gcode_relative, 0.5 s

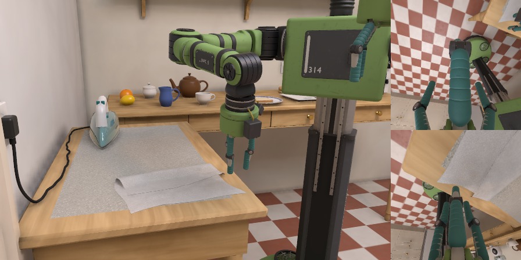R 446 -141 59, -16 -10 -98, 45 -89 1, 36. L 484 121 275, 0 0 -100, 0 -100 0, 102. Camera 1079 130 328, -83 -50 -26, -52 85 1

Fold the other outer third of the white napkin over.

T1 G91 G1 X15.9 Y18.6 Z-19.6 A1.4 B-7.1 C-41.5 S36.2
